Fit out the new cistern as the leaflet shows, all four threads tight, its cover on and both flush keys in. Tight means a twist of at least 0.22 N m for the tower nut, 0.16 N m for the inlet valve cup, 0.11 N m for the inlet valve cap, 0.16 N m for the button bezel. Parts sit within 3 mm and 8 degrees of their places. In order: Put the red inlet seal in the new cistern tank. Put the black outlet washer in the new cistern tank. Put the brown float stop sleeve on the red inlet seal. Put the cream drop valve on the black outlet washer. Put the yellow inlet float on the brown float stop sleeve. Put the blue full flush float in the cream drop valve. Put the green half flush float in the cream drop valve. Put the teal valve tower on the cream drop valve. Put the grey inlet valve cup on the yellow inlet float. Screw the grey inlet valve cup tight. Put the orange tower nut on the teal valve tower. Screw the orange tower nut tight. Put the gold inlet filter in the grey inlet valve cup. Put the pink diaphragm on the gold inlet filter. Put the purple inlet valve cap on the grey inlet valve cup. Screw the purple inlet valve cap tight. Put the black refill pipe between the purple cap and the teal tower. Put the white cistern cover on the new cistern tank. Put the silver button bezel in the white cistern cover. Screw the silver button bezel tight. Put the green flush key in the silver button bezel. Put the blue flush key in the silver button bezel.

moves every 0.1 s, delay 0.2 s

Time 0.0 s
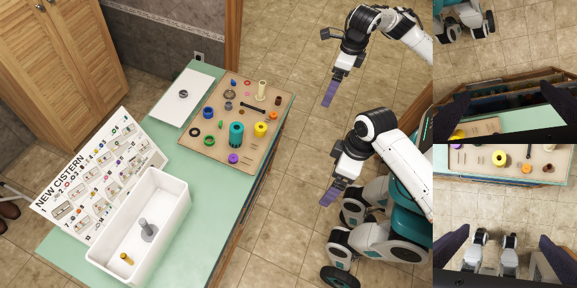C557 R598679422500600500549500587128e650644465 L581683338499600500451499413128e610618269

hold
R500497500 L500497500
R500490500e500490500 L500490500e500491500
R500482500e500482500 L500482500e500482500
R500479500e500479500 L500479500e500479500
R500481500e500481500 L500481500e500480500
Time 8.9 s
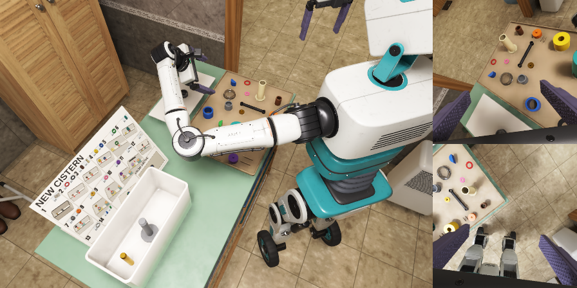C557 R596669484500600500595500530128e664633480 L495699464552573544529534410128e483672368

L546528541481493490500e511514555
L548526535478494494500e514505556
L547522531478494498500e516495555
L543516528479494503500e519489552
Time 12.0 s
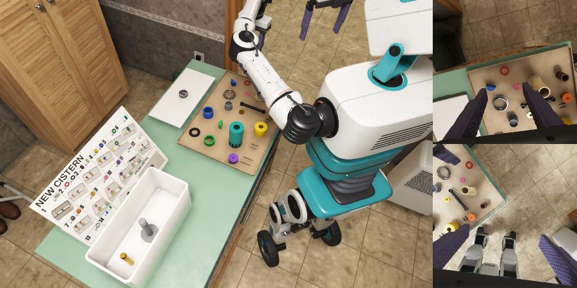C557 R596669484500600500595500530128e664633480 L538709511500600500585500447054e522646438

L500520500500499500500
L500532500500497500500
L500540500500496500500
L499544500500496500500
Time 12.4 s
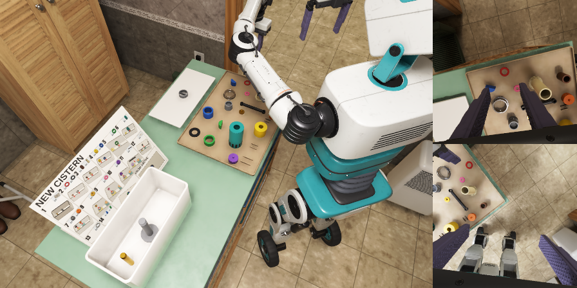C557 R596669484500600500595500530128e664633480 L538715511500600500585500448054e521650438

L500544500500496500500
L500544501500496500500
L500544501500496500500
L500541500500497500500
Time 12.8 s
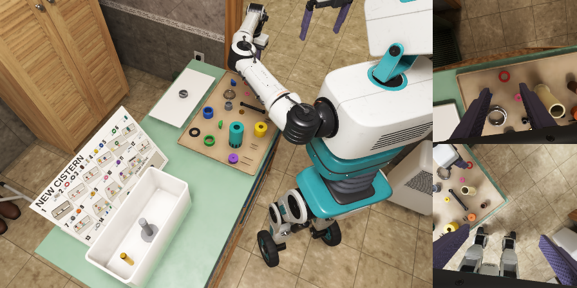C557 R596669484500600500595500530128e664633480 L538734511500600500588500453054e522660439

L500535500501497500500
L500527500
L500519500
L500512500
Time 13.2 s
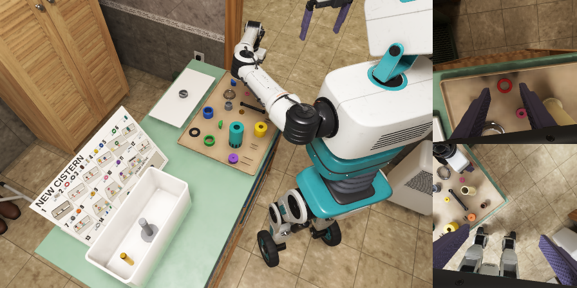C557 R596669484500600500595500530128e664633480 L538752511500600500591500458054e525668439

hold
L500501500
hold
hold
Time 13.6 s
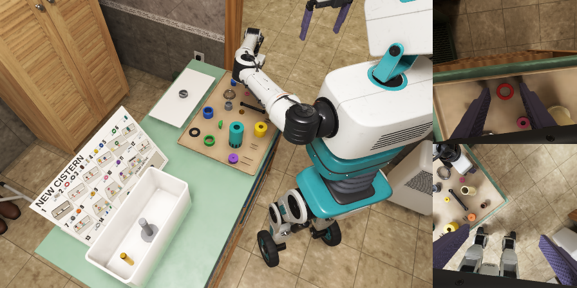C557 R596669484500600500595500530128e664633480 L538756511500600500591500458054e525670440

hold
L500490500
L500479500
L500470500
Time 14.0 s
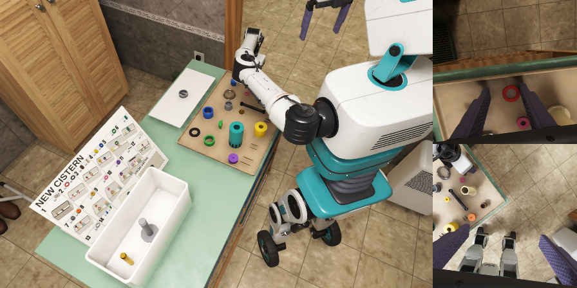C557 R596669484500600500595500530128e664633480 L538756511500600500591500458054e525669439

L500467500
L500471500
L500479500
L500489500
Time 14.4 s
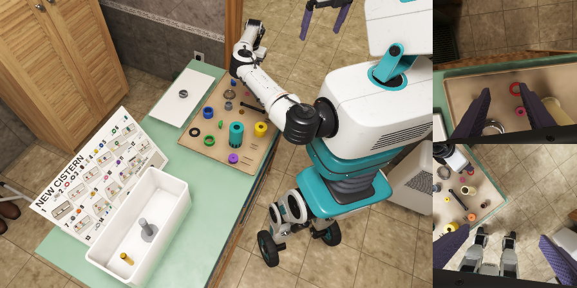C557 R596669484500600500595500530128e664633480 L538742511500600500591500458054e522662439

hold
hold
hold
L504509496
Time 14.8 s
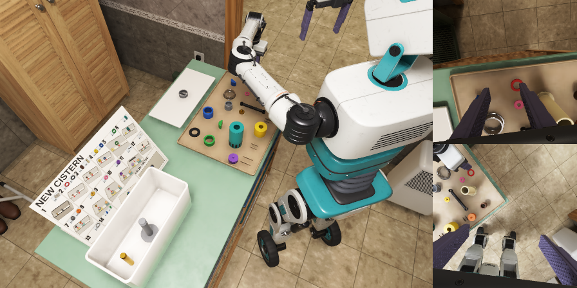C557 R596669484500600500595500530128e664633480 L538738511500600500591500458054e521661439

L507519491
L508525487
L509527487
L507525490
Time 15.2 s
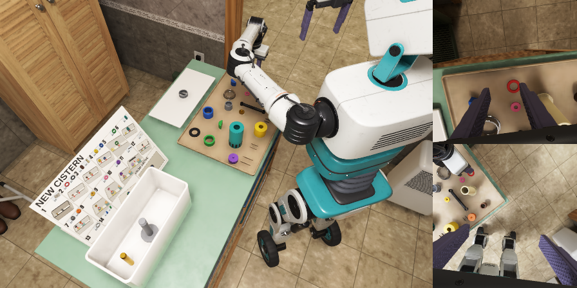C557 R596669484500600500595500530128e664633480 L541745508500600500591500458054e519664437

L504520494
L502515497
L501511498
L500506500
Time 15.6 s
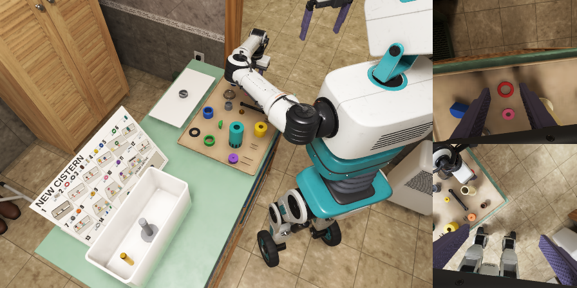C557 R596669484500600500595500530128e664633480 L543754505500600500591500458054e519668436

hold
L500500500
hold
L500500500500500501460
L500500500500500501460
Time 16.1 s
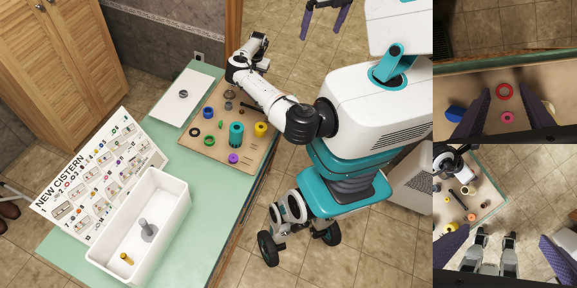C557 R596669484500600500595500530128e664633480 L543756505500600500591500458054e519669436

L500500500500501500460
hold
L500500500500500500465
hold
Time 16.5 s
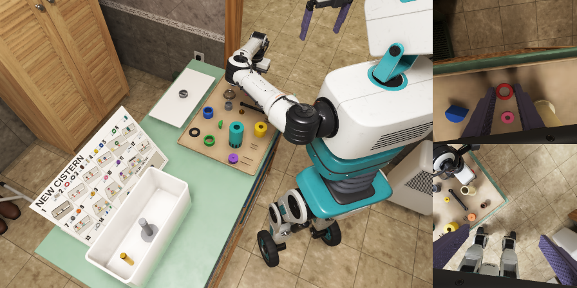C557 R596669484500600500595500530128e664633480 L543756505500600500590500457031e519669436

L500498500
L499488497
L495478492
L487476478e473482484
L480479463499499499500e463481474
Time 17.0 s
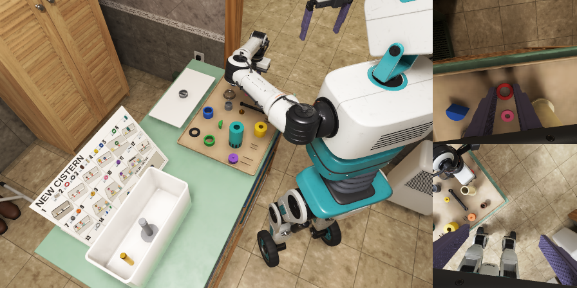C557 R596669484500600500595500530128e664633480 L542752504499600501590501457031e516666435

L476483456
L475485454
L475487453498499500500
L475487453
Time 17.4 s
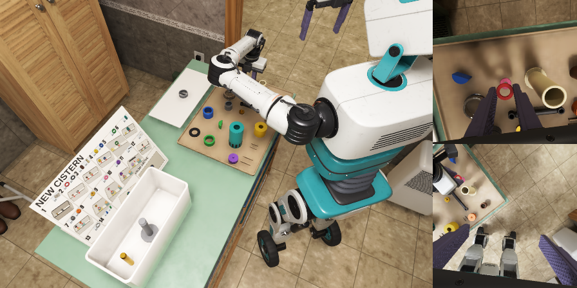C557 R596669484500600500595500530128e664634480 L533744488500600501591501458031e499659420

L475487453
L475488453
L474488454
L474487454499499500500
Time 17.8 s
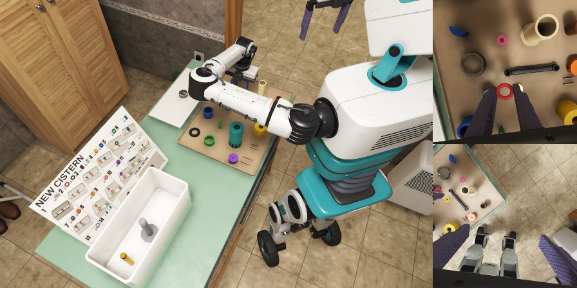C557 R596669484500600500595500530128e664634480 L522738467499600501591501459031e487656399

L475487454
L474487454
L474487454
L474487454
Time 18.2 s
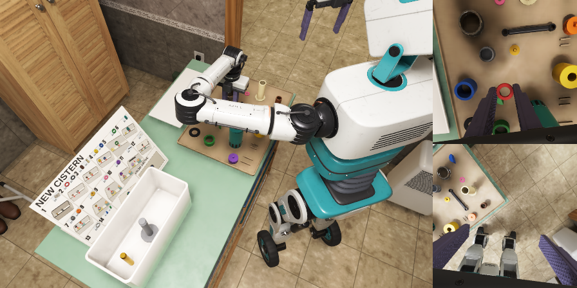C557 R596669484500600500595500530128e664634480 L511732447499600501591501459031e481655375

L474487453499499500500
L474487454
L475487454
L475487454
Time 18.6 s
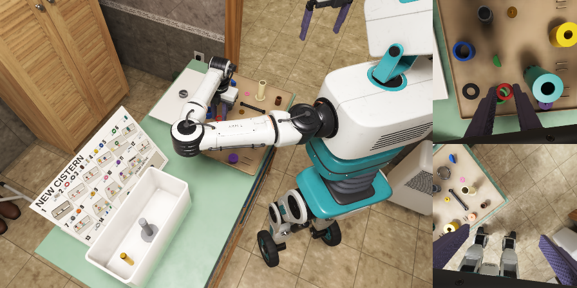C557 R596669484500600500595500530128e664634480 L500726426499600501592501460031e484658349

L474487454e521513457
L474487454
L474488454499499499500
L474488454e524500467
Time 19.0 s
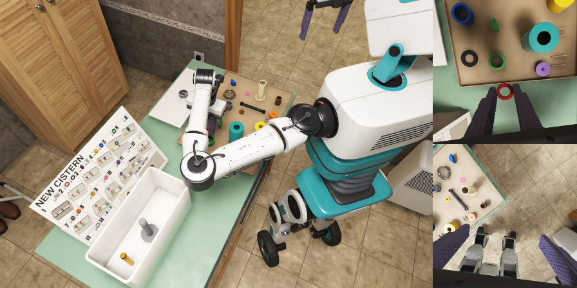C557 R596669484500600500595500530128e664633480 L489720406499600501592501460031e494664329

L474487454e524488470
L474487454e524479472
L474487454499499501500e524477475
L474487454e524479480
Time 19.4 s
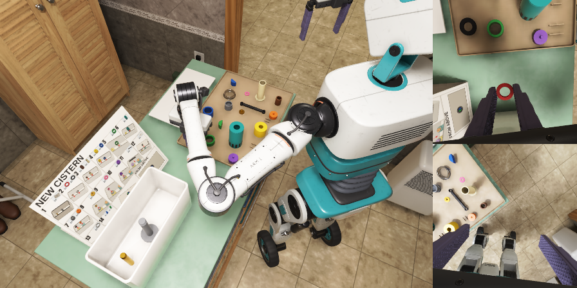C557 R596669484500600500595500530128e664633480 L478714385501600501592500461031e505660315

L474491454e522480483
L474494453
L473497453500499501500
L473501453
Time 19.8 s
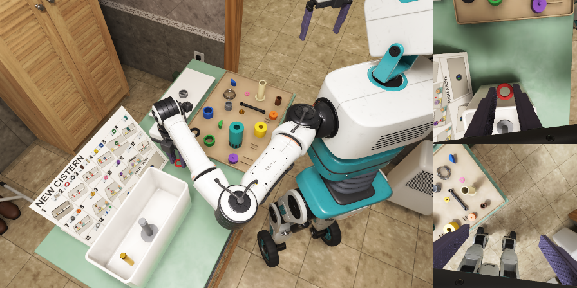C557 R596669484500600500595500530128e664633480 L466709364500600500592500462031e515652307

L474503453e506502496
L474504453499499500500e503503498
L474504453e500501500
L474504454e497500502
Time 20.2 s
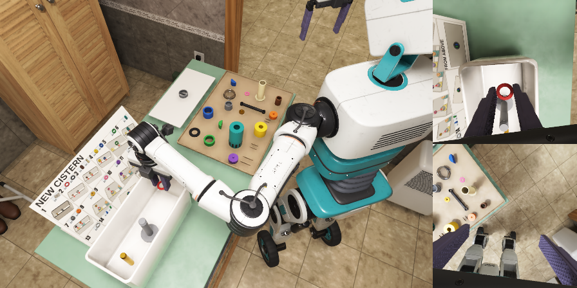C557 R596669484500600500595500530128e664633480 L455710343500600501593500463031e518653305

L474504454
L474504455499499501500
L479503464
L485503474
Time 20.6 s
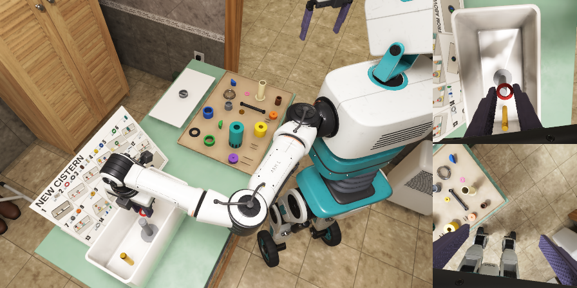C557 R596669484500600500595500530128e664633480 L443711322501600501593500464031e515652307

L491502487
hold
L500500500
hold
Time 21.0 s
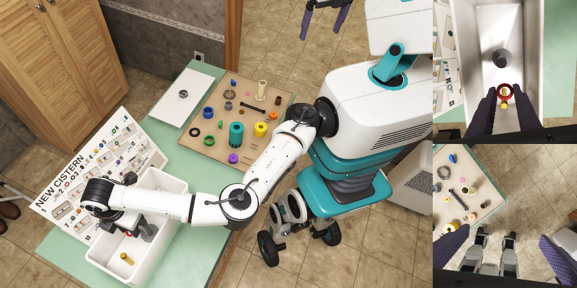C557 R596669484500600500595500530128e664633480 L438712313500600500593500464031e512652309

L500500500
hold
L497504496
L492510487
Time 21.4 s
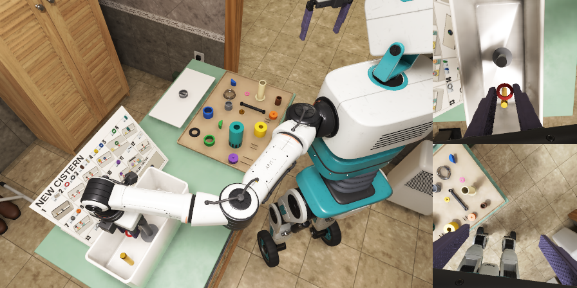C557 R596669484500600500595500530128e664633480 L438712312500600500593500464031e512652309

L487516480
L485520476
L486521477499500501500
L489521482
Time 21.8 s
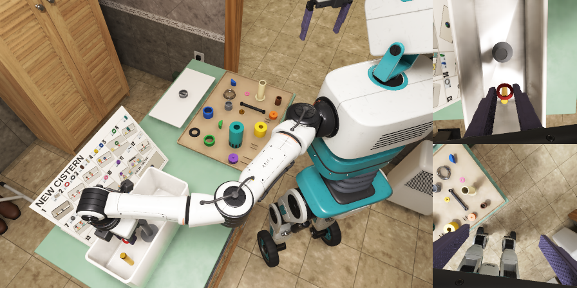C557 R596669484500600500595500530128e664633480 L434718306501600501593500464031e507654313

L494518488
L497514495
L499512499
L500514500
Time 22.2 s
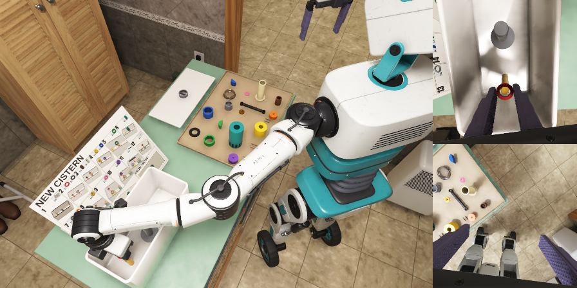C557 R596669484500600500595500530128e664633480 L430726299500600500593500464031e503658316

L500520500e500514501
L499525500
L499527500
L500527500
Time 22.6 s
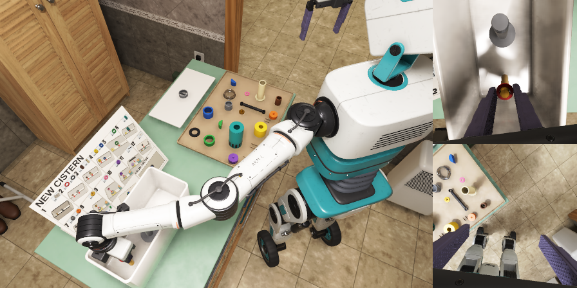C557 R596669484500600500595500530128e664633480 L430736299500600500593500464031e503663317

L500523500
L499516500
L500509500
L500503500
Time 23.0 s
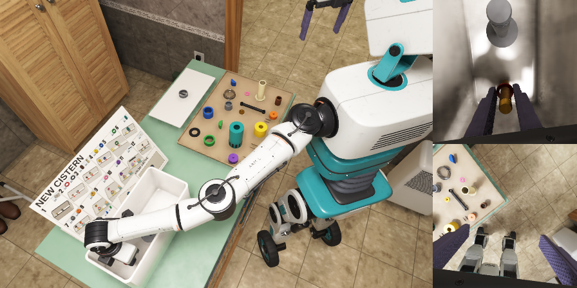C557 R596669484500600500595500530128e664633480 L430745299500600500593500464031e502668319

hold
hold
L500500500500500500540
L500500500500500500540
L500500500500500500540
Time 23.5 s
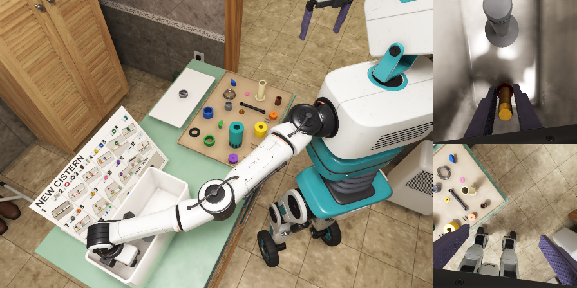C557 R596669484500600500595500530128e664633480 L430747299500600500593500464031e502668319

L500500500500500500540
L500500500500500500540
L500500500500500500527
hold
hold
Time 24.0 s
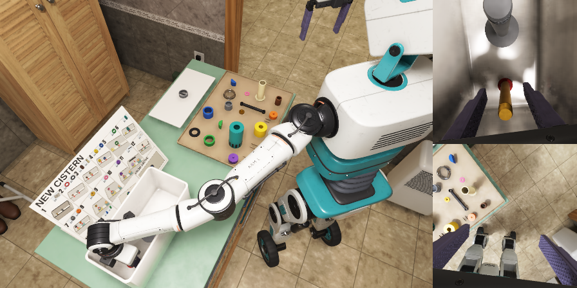C557 R596669484500600500595500530128e664633480 L430747299500600500593500464072e502668319

L500493501
L501480503500499500500
L503467506500498500500
L504457510500497500500
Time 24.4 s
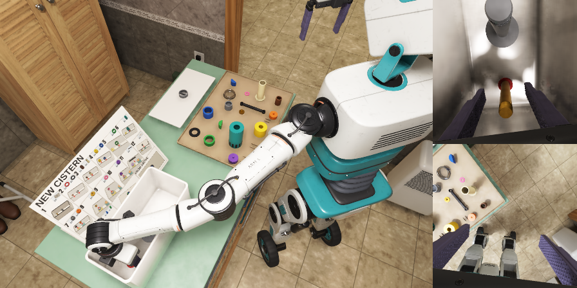C557 R596669484500600500595500530128e664633480 L430742300500600500594500465072e503666318

L505453516500497500500e510479488
L507453520501496500500e510482490
L509456525501494499500e509484493
L511462531500492499500
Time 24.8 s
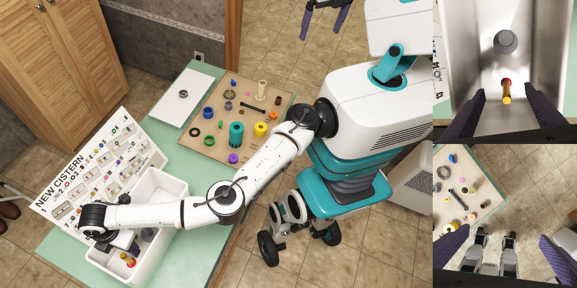C557 R596669484500600500595500530128e664633480 L432722306499600500595501470072e508657312

L514473539500490500500
L516485546501489500500
L517494549501488499500
L517499550501487499500e499505500
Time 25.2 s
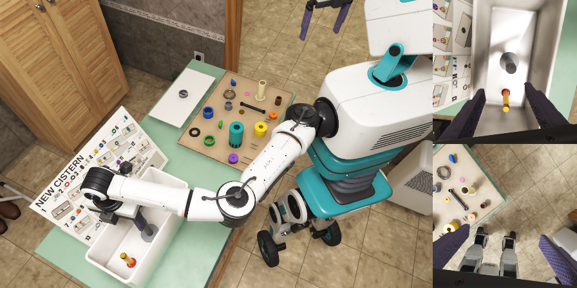C557 R596669484500600500595500530128e664633480 L438709323499600499599501483072e512651309

L517501551501487499500
L517501551501488499500
L518501550501488499500
L518500550501488500500
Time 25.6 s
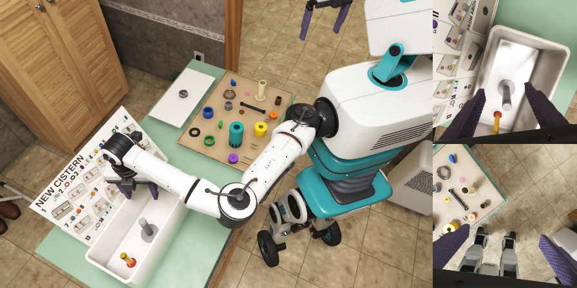C557 R596669484500600500595500530128e664633480 L445709345500600499600500503072e511652310

L517500550501488500500e488504510
L517501550501488499500
L517504549501487499500
L517508548501487500500
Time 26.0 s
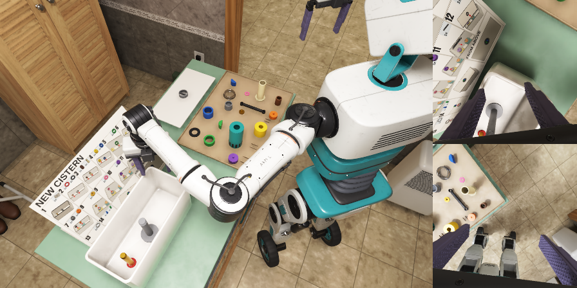C557 R596669484500600500595500530128e664633480 L453709367500600499598501521072e505653315

L516514547501488500500
L515521545500489500500
L515525543500489500500
L515526542501490500500e483506524
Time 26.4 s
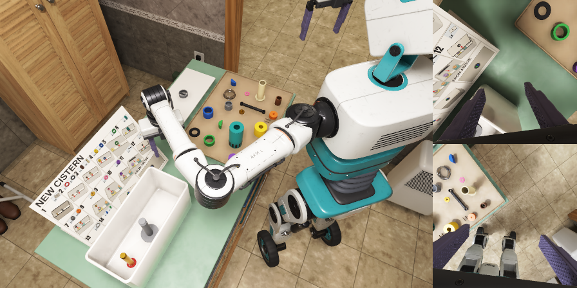C557 R596669484500600500595500530128e664633480 L460716388499600499592501539072e497652324

L515526542501490500500e483508526
L514526542501489500500
L514526542500489500500
L514526542500490500500
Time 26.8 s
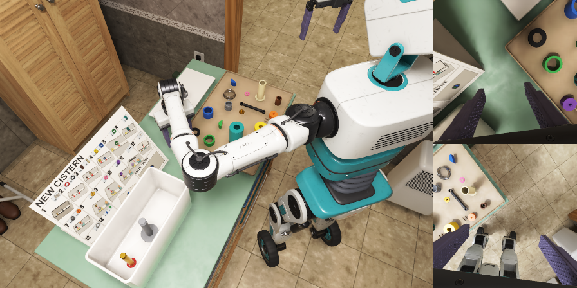C557 R596669484500600500595500530128e664633480 L467727407500600500584500554072e489655336

L515526542501490500500
L514525542501489500500
L513523537501491500500
L510518529501493501500
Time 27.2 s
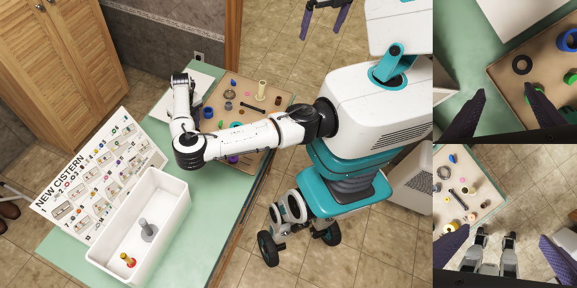C557 R596669484500600500595500530128e664633480 L473739426500600499574500567072e483659354

L506511518501495501500
hold
L500500501
hold
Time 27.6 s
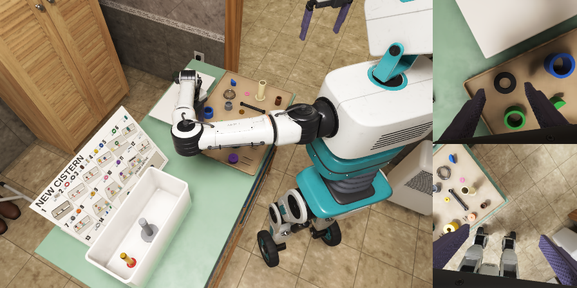C557 R596669484500600500595500530128e664633480 L476745435500600500569500573072e482661362

hold
L500510500
L499519500
L499521500
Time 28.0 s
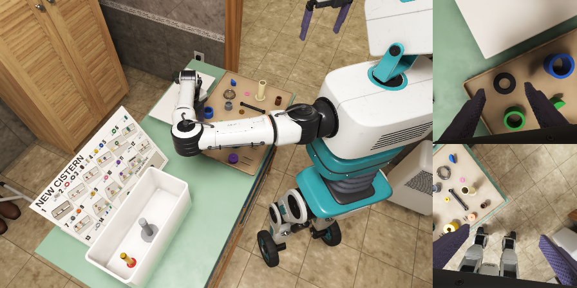C557 R596669484500600500595500530128e664633480 L476746435500600500569500572072e482662362

L499519500
L500515500
L500510501500500500500
L500506500
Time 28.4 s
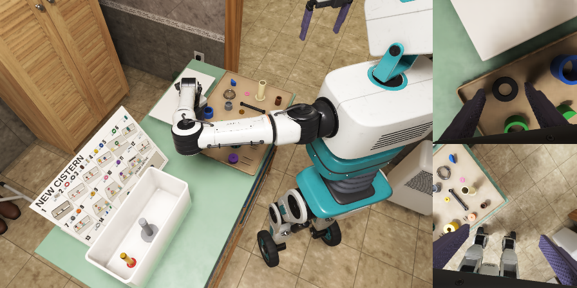C557 R596669484500600500595500530128e664633480 L476755435500600500569500572072e482663364

hold
hold
hold
L500499500500500500460
L500499500500500500460
